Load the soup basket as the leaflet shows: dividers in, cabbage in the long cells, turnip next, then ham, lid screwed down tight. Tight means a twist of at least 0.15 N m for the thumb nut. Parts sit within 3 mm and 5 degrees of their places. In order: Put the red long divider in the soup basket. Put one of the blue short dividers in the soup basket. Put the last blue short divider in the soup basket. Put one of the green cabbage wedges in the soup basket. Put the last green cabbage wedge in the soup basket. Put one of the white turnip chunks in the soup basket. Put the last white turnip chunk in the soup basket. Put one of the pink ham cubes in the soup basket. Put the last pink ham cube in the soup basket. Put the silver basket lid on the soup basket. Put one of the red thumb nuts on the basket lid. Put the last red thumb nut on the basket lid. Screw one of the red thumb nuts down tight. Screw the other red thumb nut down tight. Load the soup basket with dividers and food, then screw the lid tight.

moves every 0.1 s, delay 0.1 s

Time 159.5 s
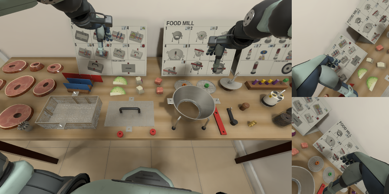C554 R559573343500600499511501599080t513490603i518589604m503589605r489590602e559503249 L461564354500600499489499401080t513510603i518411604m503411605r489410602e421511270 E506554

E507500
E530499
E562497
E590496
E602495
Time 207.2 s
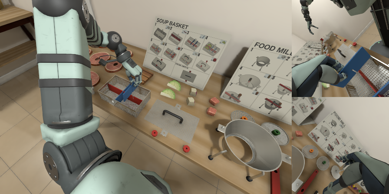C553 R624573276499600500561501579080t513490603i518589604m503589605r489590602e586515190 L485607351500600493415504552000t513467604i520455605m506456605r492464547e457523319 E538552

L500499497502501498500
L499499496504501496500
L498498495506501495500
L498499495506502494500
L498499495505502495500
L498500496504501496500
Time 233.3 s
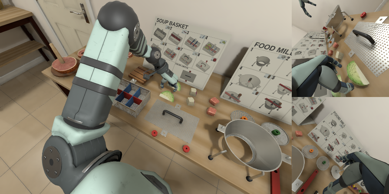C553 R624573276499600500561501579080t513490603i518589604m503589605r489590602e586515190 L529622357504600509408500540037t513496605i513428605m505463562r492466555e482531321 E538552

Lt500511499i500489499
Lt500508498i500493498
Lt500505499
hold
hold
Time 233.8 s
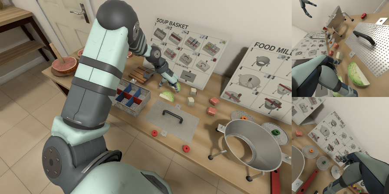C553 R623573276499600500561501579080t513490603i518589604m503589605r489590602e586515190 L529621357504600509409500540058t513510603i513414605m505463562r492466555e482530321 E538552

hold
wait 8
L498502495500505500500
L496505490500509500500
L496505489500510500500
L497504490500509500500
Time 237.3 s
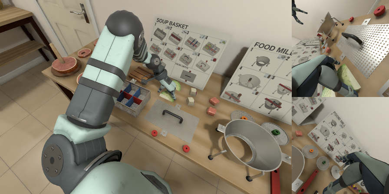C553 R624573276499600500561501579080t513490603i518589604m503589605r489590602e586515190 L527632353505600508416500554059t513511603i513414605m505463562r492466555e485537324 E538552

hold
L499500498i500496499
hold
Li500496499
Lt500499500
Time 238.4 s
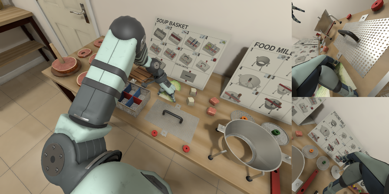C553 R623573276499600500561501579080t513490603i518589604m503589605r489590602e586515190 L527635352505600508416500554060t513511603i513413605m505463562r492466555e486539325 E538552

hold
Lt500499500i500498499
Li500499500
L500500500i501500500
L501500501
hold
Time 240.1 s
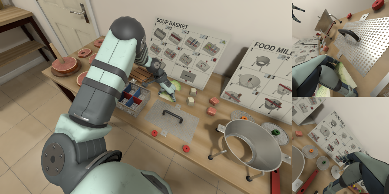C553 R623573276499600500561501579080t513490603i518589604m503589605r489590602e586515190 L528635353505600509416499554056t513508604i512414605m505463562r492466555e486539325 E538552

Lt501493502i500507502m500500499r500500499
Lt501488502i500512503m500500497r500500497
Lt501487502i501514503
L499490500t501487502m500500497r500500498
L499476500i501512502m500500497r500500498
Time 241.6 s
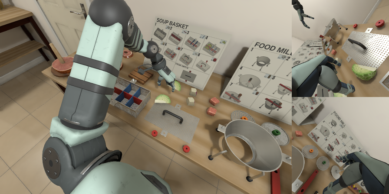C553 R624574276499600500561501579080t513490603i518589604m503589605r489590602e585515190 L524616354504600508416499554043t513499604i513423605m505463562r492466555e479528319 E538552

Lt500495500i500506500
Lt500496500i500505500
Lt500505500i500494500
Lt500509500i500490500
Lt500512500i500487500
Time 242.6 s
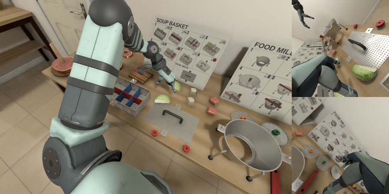C553 R623573276499600500561501579080t513490603i518589604m503589605r489590602e586515190 L524616354505600508416500554058t513510603i512414605m505463562r492466555e480528320 E538552

hold
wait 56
L498502497500495500500
L497504495500491500500
L496506493501487500500
L496507492501485500500
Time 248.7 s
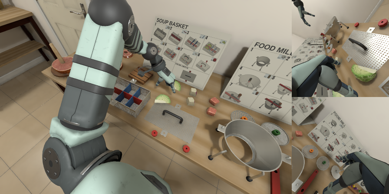C553 R623573276499600500561501579080t513490603i518589604m503589605r489590602e586515190 L524617353504600509412500548059t512511603i513415605m505463562r492466555e480527318 E538552

L496508491500484500500
L496508491500484500500
L495508492501485500500
L496507492501485500500
L497506493500488499500
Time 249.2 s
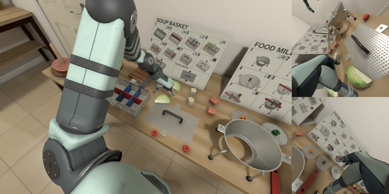C553 R624573276499600500561501579080t513490603i518589604m503589605r489590602e586515190 L522622349501599510402499521059t512511603i513415605m505463562r492466555e482523313 E538552

L497504495500491499500
L497502497500495500500
hold
hold
hold
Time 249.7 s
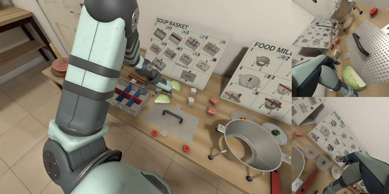C553 R624573276499600500561501579080t513490603i518589604m503589605r489590602e586515190 L521624347500599511400499507059t512511603i513415605m505463562r492466555e483521311 E538552

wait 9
L500502500
L501512499500499500500
L502522498
L501527499
L500524501
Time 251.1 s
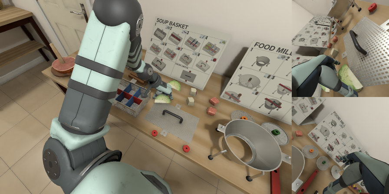C553 R624573276499600500561501579080t513490603i518589604m503589605r489590602e586515190 L522631347500599510400499507059t512511603i513415605m505463562r492466556e485524314 E538552

L499515500
Li500496499
Li500496499
Li501496499
L499501500i501502501
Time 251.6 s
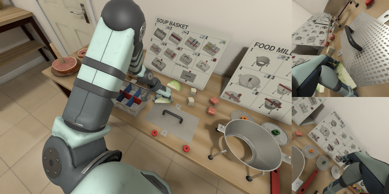C553 R624573276499600500561501579080t513490603i518589604m503589605r489590602e586515190 L522636347500599511400500507062t512512603i512411604m505463562r492466555e486529318 E538552

Li500505502
hold
Li500505501
hold
Li500506501
L498499499i500508501
L498487500i500508501
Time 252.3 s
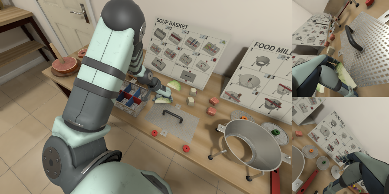C553 R624573276499600500561501579080t513490603i518589604m503589605r489590602e586515190 L522636347501599511400500507061t512512603i512414604m505463562r492466555e486529318 E538552

L499474500t500495501i500504501
L499460499t500490503i500507502m500500499r500500499
L495455499t500486503i501512501m500500497r500500497
L483459503500503500500t500497500i500499499m500500501r500501500
L469469508500506500500t500498499i500497498r500500501
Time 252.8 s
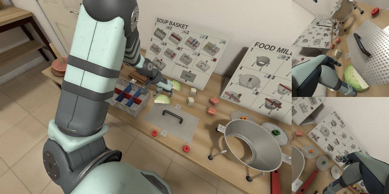C553 R623573276499600500561501579080t513490603i518589604m503589605r489590602e586515190 L521621347500599511400499507045t512503605i513426607m505463561r492466554e482519309 E538552

L458482513500509500500i500499499m500500502
L452494515499511500500t500497500i500504500
L448499515499512500500t500495500i500506500
L447501514500512500500i500505500
L448500513500511500500t500496500i500505500
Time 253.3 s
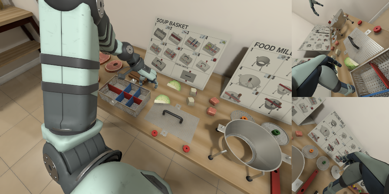C553 R624573276499600500561501579080t513490603i518589604m503589605r489590602e586515190 L499612353502599510403500523040t513499605i513428605m505463563r492466555e467517312 E538552

L448500513500511500500t500497500i500505500
L449499513500511500500t500497500i500505500
L451500513500511500500t500497500i500505500
L456501511500511501500t500496500i500505500
L463503509500511501500t500496500i500505500
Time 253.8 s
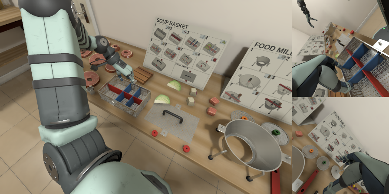C553 R624573276499600500561501579080t513490603i518589604m503589605r489590602e586515190 L472612361505599510410500543031t512493605i513436605m505463563r492466555e450524319 E538552

L474509506500507500500t500496500i500505500
L484513504t500496500i500505500
L492509501t500495500i500505500
L498503499t500495500i500505500
Lt500495500i500505500
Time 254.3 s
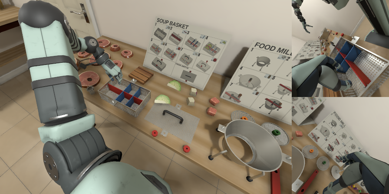C553 R624573276499600500561501579080t513490603i518589604m503589605r489590602e586515190 L460617364506599509415500552021t513487605i513443605m505463563r492466555e441532324 E538552

Lt500495500i500505500
Lt500495500i501505500
Lt500494500i501506500
Lt500494500i501505500
Lt500494500i501506500
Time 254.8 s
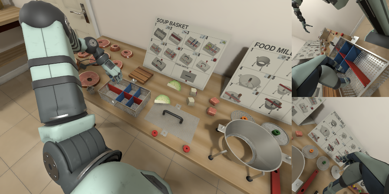C553 R624573276499600500561501579080t513490603i518589604m503589605r489590602e586515190 L460617364505599509415500552010t513480605i514451606m505463563r492466555e442532324 E538552

Lt500494500i501505500
Lt500494500i500504499
Lt500494500
Lt500494500
Lt500494500
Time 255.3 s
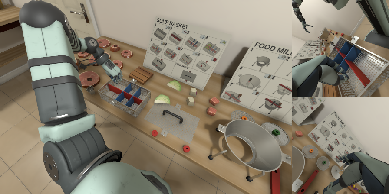C553 R624573276499600500561501579080t513490603i518589604m503589605r489590602e586515190 L460617364505599509415500552000t513471605i514458605m505463563r492466555e442532324 E538552

Lt500494499
Lt500495498i501504499m500500499
Lt501491497i502510497m500500497r500500498
L507494496500499500500t500496498i501505498m500500498
L519486493500498501500t499515503i498484503r500500499
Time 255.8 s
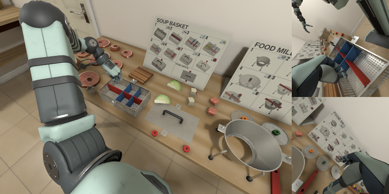C553 R624573276499600500561501579080t513490603i518589604m503589605r489590602e586515190 L460617364505599509415500552000t513466605i515458605m505463561r492466555e442532324 E538552

L533484489500494501500t500537501i498462501m500500502r500500501
L546490486499489501500t500542498i498456498r500500502
L553496484498487501500
L555498484498487501500i500485496
L554499483498487501500
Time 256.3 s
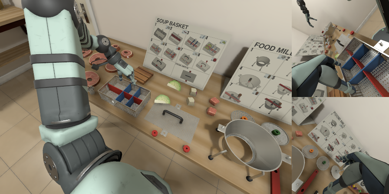C553 R624573276499600500561501579080t513490603i518589604m503589605r489590602e586515190 L478612359502600508408499540053t512506605i512416605m505463562r492466555e454523319 E538552

L553499482499488501500
L551500482499488501500
L552500483499488501500
L549506484499488500500
L542515486499490500500
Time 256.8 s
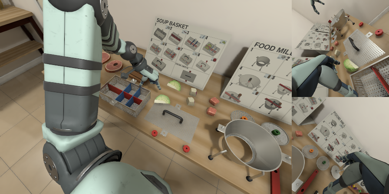C553 R624573276499600500561501579080t513490603i518589604m503589605r489590602e586515190 L507612351498600505402497517059t512510603i513414605m505463562r492466555e472517310 E538552

L529524490499493500500
L514529495
L504524498
L499512499
hold
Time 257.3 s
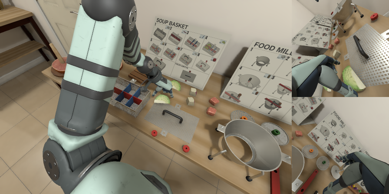C553 R624573276499600500561501579080t513490603i518589604m503589605r489590602e586515190 L521624346497600503400497507059t512510603i513414605m505463562r492466555e482522312 E538552

hold
hold
hold
hold
hold
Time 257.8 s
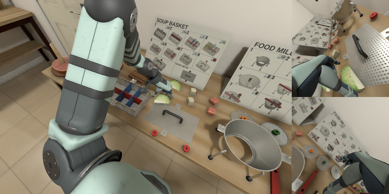C553 R624573276499600500561501579080t513490603i518589604m503589605r489590602e586515190 L520625346498600504400497507059t512510603i513414605m505463562r492466555e482522313 E538552

hold
hold
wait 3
L500508499500499500500
L500516498499499501500
L500517498
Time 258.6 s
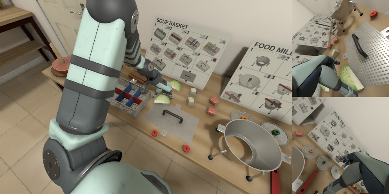C553 R624573276499600500561501579080t513490603i518589604m503589605r489590602e586515190 L521627346497600503400497506059t512510603i513414605m505463562r492466555e483523313 E538552

L500514499
L499513499
L499512498
L499507499
L499502499
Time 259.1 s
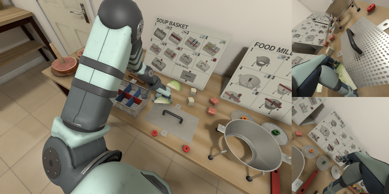C553 R624573276499600500561501579080t513490603i518589604m503589605r489590602e586515190 L521635345497600503400497506060t512511603i513414605m505463562r492466555e485528317 E538552

Li500497499
Li501496499
Lt501499500
Li500499500
hold
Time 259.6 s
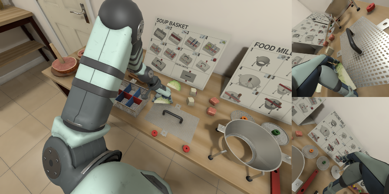C553 R624573276499600500561501579080t513490603i518589604m503589605r489590602e586515190 L521635346497600503400496506061t513511603i513410603m505463562r492466555e485528318 E538552

hold
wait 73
L499500501500498500500
L499500502500497500500
hold
L499499500501499500500
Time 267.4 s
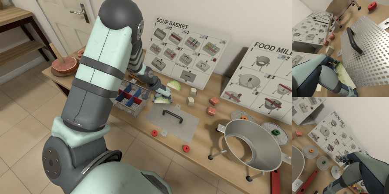C553 R624573276499600500561501579080t513490603i518589604m503589605r489590602e586515190 L521635346497600502400496504060t513510603i513412604m505463562r492466555e485528318 E538552

hold
hold
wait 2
Lt500495501i500502500
Lt500490501i500505501
Lt500494501i500501500
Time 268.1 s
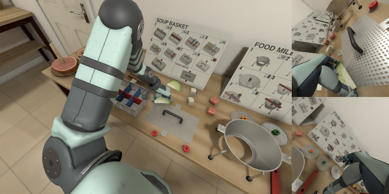C553 R624573276499600500561501579080t513490603i518589604m503589605r489590602e586515190 L521635346496600503400496503057t513508603i513413605m505463562r492466555e485528317 E538552

L499500500t499492502i500505502r500500499
Lt499489502i500510502m500500497r500500498
Lt500484503i500513503r500500497
Lt500485502
Lt501484502i500512503m500500497r500500498
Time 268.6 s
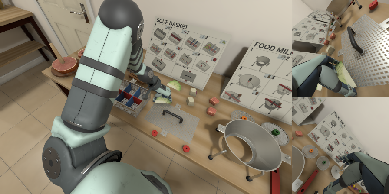C553 R624573276499600500561501579080t513490603i518589604m503589605r489590602e586515190 L521635346496600503400496503053t512505604i513415605m505463560r492466553e485528317 E538552

Lr500500498
Lt501485501m500500497r500500498
hold
Lm500500498r500500498
hold
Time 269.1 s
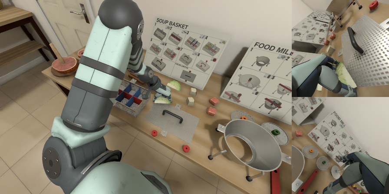C553 R624573276499600500561501579080t513490603i518589604m503589605r489590602e586515190 L521635346497600503400497503054t513506604i512414605m505463555r492466550e485528317 E538552

Lm500500498r500499498
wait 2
L499498500m500499499r500499499
L499494502
L499492503
L500491503
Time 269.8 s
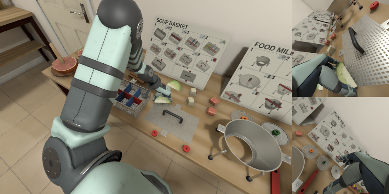C553 R624573276499600500561501579080t513490603i518589604m503589605r489590602e586515190 L521633347496600503400496503054t513506604i512414605m505462553r492464547e485527317 E538552

L500493502
hold
hold
hold
L499483499e499492492
L497466499e494482483
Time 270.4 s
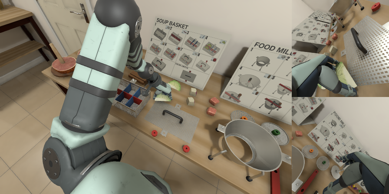C553 R624573276499600500561501579080t513490603i518589604m503589605r489590602e586515190 L521631348496600503400496503055t513506604i512414605m505462553r492464547e484526316 E538552

L490457501e487478481
L481459504500501499500
L467472509500507499500
L455486513501513499500
L448496515502515499500
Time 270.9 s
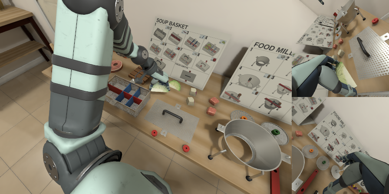C553 R623573276499600500561501579080t513490603i518589604m503589605r489590602e586515191 L513613350497600504400497507055t513506604i512414605m505462553r492464547e475517309 E538552

L446500515502514498500t499485502
L446501513501513499500
L445500512501513499500
L446499513502513499500
L448500513502513499500
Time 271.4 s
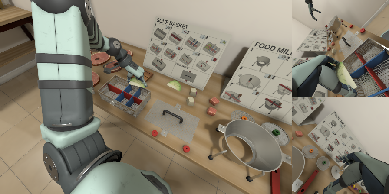C553 R624573276499600500561501579080t513490603i518589604m503589605r489590602e586515190 L485612358502600507405499532055t512507604i512415605m505462553r492464547e458521317 E538552

L452502512502513499500
L458503510502512499500
L470508507501508500500
L481511504
L492508501
